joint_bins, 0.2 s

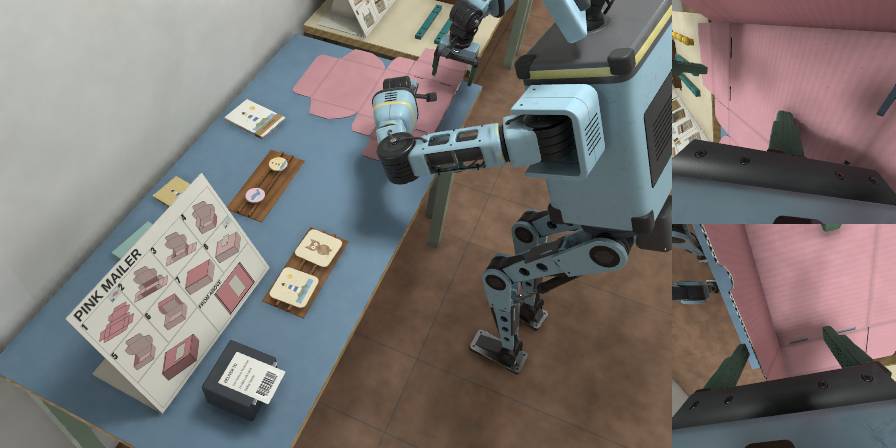R joints 127 34 -115 109 -90 68 -29, 474 -149 867, 4 1 -100, 98 21 4, 103. L joints 91 28 -83 90 -98 47 -113, 535 -6 815, 13 -64 -76, -16 74 -65, 0. Torso joints 409. Base. Camera -161 1326 2041, 38 -52 -77, -81 -59 0

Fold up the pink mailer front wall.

128 135 123 147 103 120 150 162 128 128 128 128 128 128 128 0 128 128 128 128
